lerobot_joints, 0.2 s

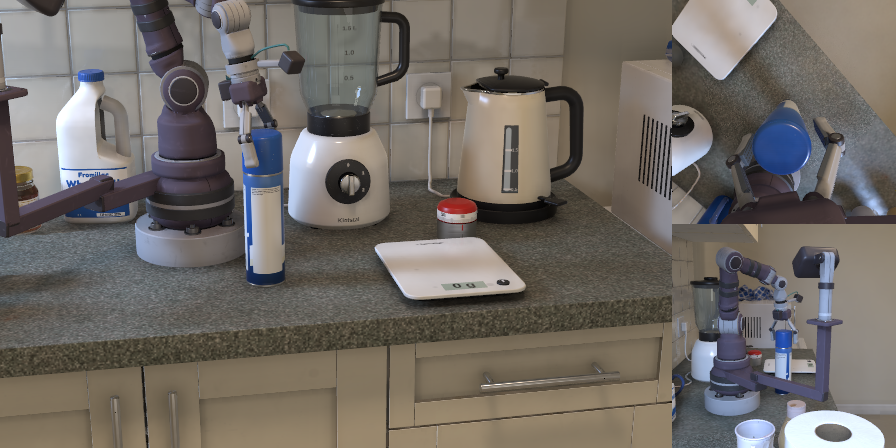R joints -39 -24 -44 133 19 51 -37, 180 -46 187, 21 6 -98, 27 -96 0, 71. Camera 1094 -1198 571, -54 78 -31, 82 57 -1
{"j1.pos": -39.1, "j2.pos": -23.8, "j3.pos": -44.1, "j4.pos": 133.1, "j5.pos": 19.3, "j6.pos": 50.9, "j7.pos": -36.5, "grip.pos": 78}

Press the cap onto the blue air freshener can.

{"j1.pos": -38.7, "j2.pos": -20.1, "j3.pos": -41.1, "j4.pos": 125.1, "j5.pos": 22.3, "j6.pos": 60.6, "j7.pos": -37.8, "grip.pos": 77}
